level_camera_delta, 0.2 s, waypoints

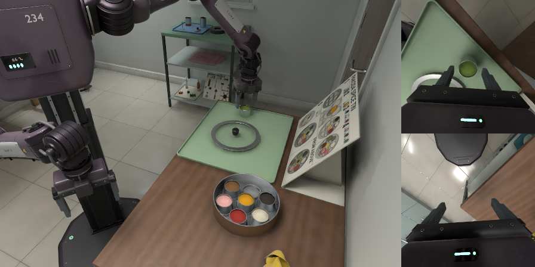R -284 557 429, 0 100 0, 91 0 42, 110. L 193 628 1018, 0 100 0, 97 0 23, 66. Base. Camera 689, -1 61 79, 100 1 0

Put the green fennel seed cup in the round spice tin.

R500500500 L501517500500500500492 B500500500
